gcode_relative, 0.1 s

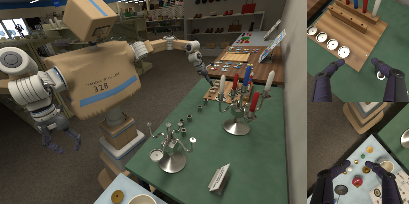R 288 -324 262, 0 0 -100, 62 78 0, 36, tips 0 -27 146, 0 26 146. L 343 646 126, 36 35 -87, 71 -71 1, 67, tips 0 42 146, 0 -41 147. Base. Camera 782 -338 637, -63 57 -53, 72 69 -12

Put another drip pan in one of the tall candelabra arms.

T2 G91 G1 X-2.7 Y16.1 Z-8.3 A0.0 B-0.2 C1.8 S67.4
